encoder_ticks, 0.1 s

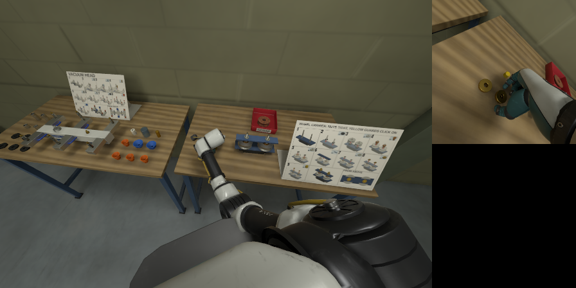R joints 22 -6 73 -26 -63 34, 567 -227 16, 0 0 -100, 88 -47 0, 29, tips 15 16 124, 15 77 125, 7 43 75, -10 41 66, -21 39 59. Torso joints 443. Base. Head -22 50. Camera 64 -32 692, 59 -24 -77, -37 -93 0
2302,1974,2877,1753,1326,2432,29,15,16,124,15,77,125,7,43,75,-10,41,66,-21,39,59,443,0,0,2048,1798,2616

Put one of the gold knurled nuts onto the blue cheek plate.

2303,1974,2875,1752,1327,2433,27,15,19,124,15,74,125,7,43,75,-10,41,67,-21,39,59,443,0,0,2048,1798,2616
